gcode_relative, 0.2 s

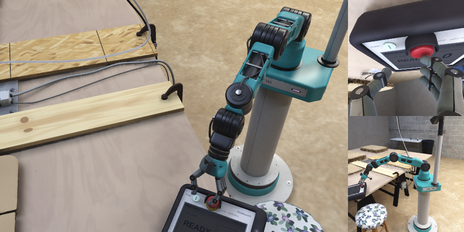R 802 -9 915, 57 0 -82, 1 100 0, 45, tips 0 -31 122, 19 28 123, 0 29 123, -19 29 123. Camera 1372 187 1838, -63 -33 -71, -47 88 1

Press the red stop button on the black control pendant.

G91 G1 X-1.2 Y0.1 Z-6.7 A0.0 B0.0 C0.0 S45.0
